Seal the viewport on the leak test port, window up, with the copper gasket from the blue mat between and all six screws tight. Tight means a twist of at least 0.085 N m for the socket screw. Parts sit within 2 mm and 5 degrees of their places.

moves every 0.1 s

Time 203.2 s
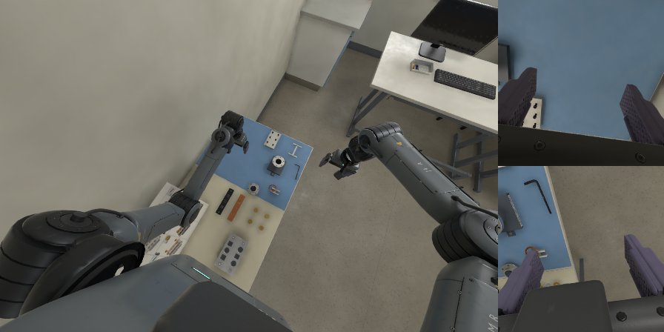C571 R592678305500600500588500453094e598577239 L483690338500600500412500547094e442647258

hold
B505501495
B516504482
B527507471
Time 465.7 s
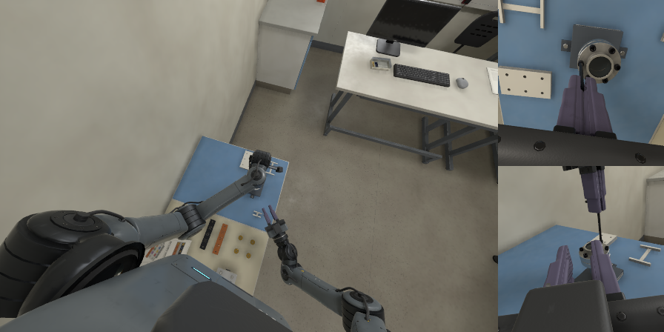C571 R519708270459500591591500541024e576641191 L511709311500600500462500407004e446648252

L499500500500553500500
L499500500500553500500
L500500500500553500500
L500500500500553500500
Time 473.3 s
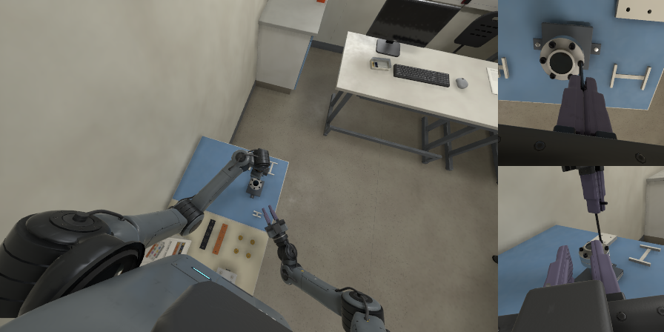C571 R519708270459500591591500541024e576641191 L510710311500600500551500586004e445648256

L500500501500553500500e505496518
L500500501501553500500
L500500501501554500500e502496517
L500500500500549501500e502498508
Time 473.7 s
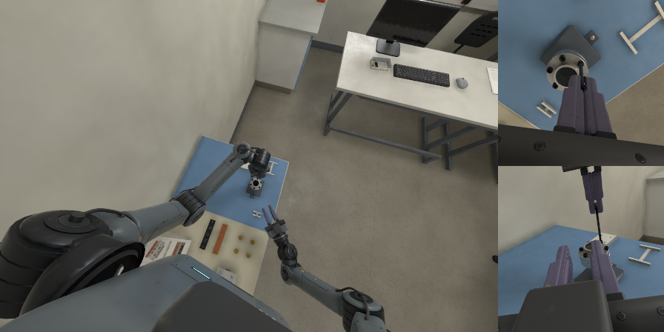C571 R519708270459500591591500541024e576641191 L510710311501600500595499531004e446646263

L500497500
L500493500500496500500
L500495500500471500500
L500499500500455500500
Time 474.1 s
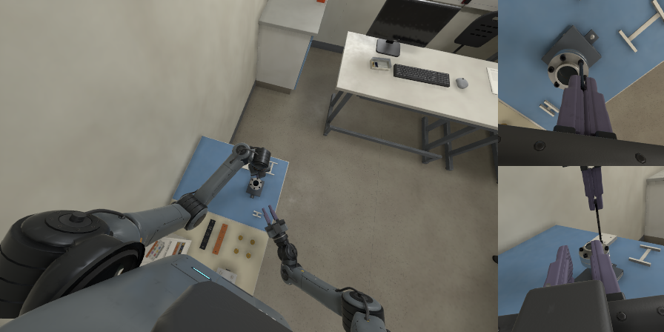C571 R519708270459500591591500541024e576641191 L510708312500600500593500537004e448646260

L500500500501448500500
L500499500501447500500
L499500499500448500500
L500500499500448500500
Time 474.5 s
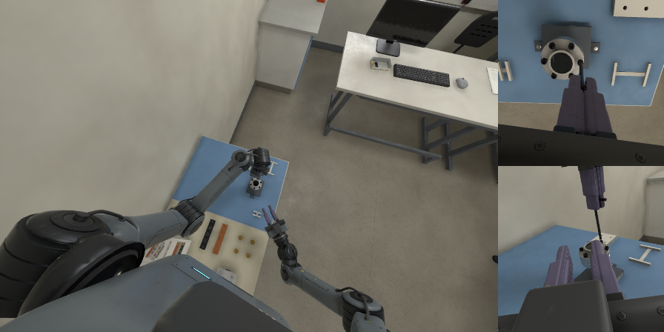C571 R519708270459500591591500541024e576641191 L510708311500600500537500593004e446648255

L500500499500448500500
L500500500501448500500
L500500499501448500500
L500500499500448500500
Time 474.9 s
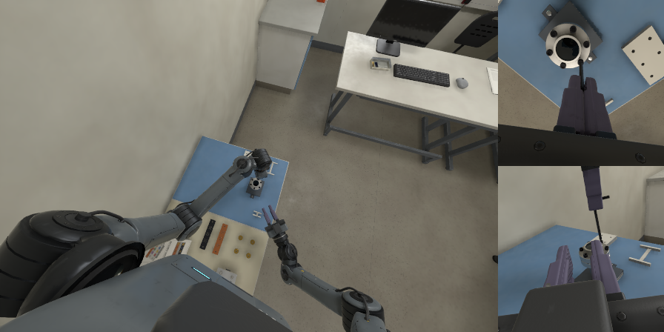C571 R519708270459500591591500541024e576641191 L510708311500600500459500591004e443649252

L500500500500448500500
L500500500500448500500
L500500500500447500500
L500500499500447500500
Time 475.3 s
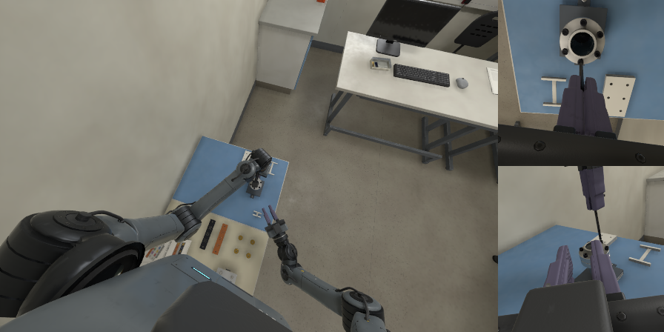C571 R519708270459500591591500541024e576641191 L510708311500600500406500533004e443649251

L500500499500448500500
L501500500500448500500
L501500500500448501500
L501500500500448501500
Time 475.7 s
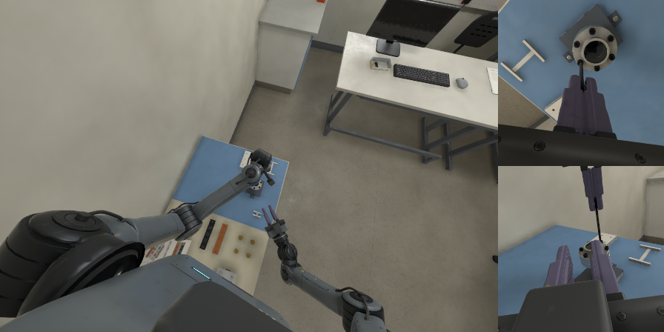C571 R519708270459500591591500541024e576641191 L510708311500600500407500464004e444649252

L501499501501448500500
L501499501501448500500
L500500500500448500500
L500500500500448500500
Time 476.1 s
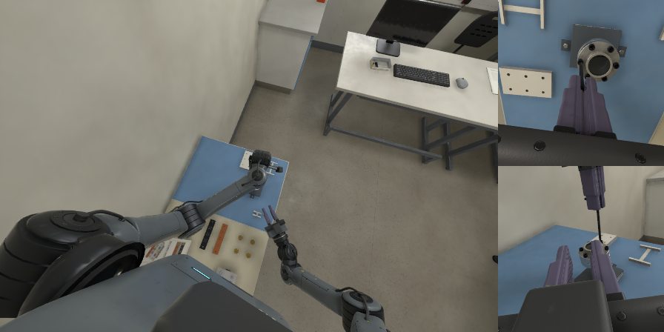C571 R519708270459500591591500541024e576641191 L511708311500600500470500404004e447648253

L501500501500448500500
L501500501500448500500
L500500501500448501500e511497505
L500500500500451501500
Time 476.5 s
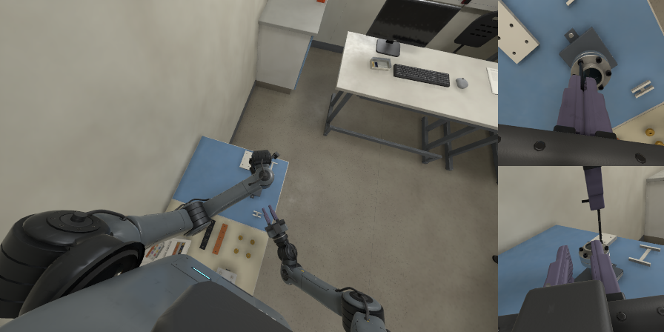C571 R519708270459500591591500541024e576641191 L511708311500600500548500412004e452646255

L500502500500470500500e505499501
L500503500500490500500
L499504500
L500504500
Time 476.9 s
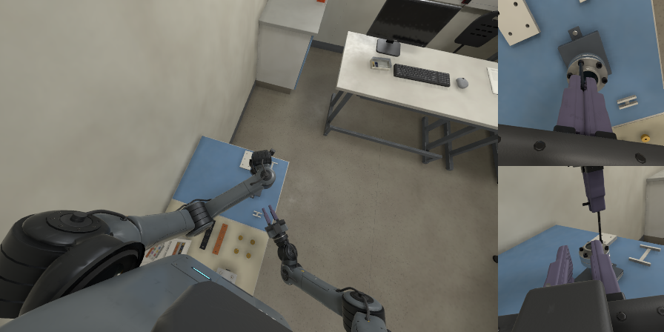C571 R519707270459500591591500541024e577641191 L511709311500600500563500422004e454646255

L500503500
hold
hold
L500500500500523500500
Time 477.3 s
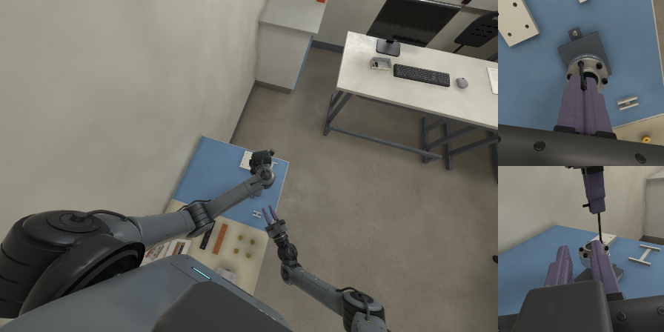C571 R519707270459500591591500541024e576641191 L511709311500600500559500419004e454646254

L500501500500546500500
L500501499500553500500
L500501499500554500500
L500501499500555500500
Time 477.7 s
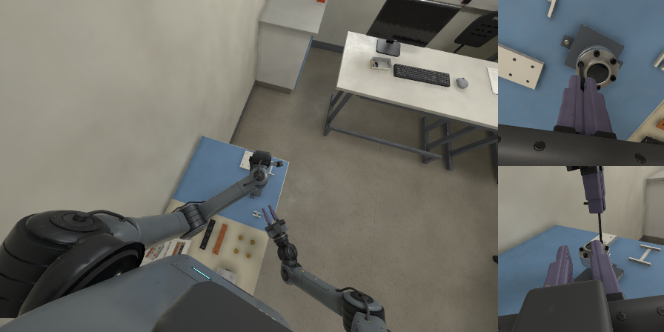C571 R519707270459500591591500541024e576641191 L511709311500600500493500400004e449647253

L499501500500554500500
L499500500500554501500
L499500500500554501500
L499500500500554500500
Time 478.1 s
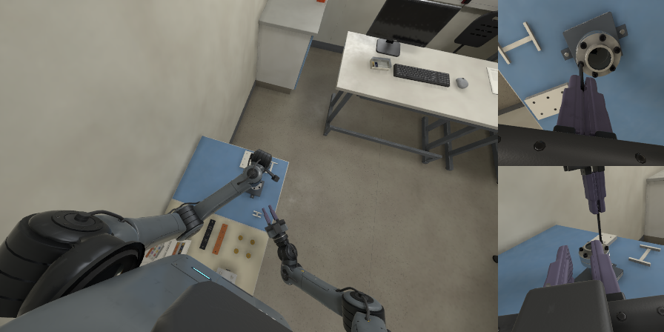C571 R519707270459500591591500541024e576641191 L511709311500600499416500446004e445648252

L499500500501554500500
L499501500501554500500
L499501501500553500500
L499500501500553500500
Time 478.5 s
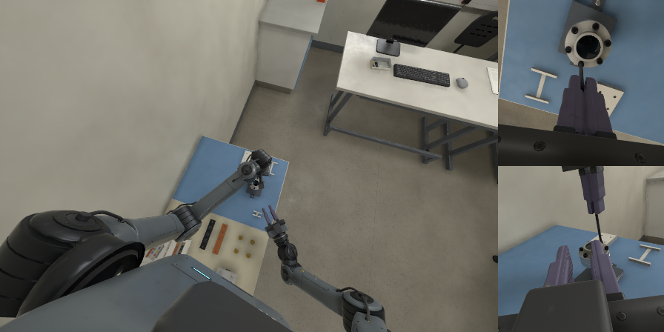C571 R519707270459500591591500541024e576641191 L510709311500600500401500515004e443649251

L499500501501553500500
L499500501501553500500
L499500501500553500500
L500501501500553500500
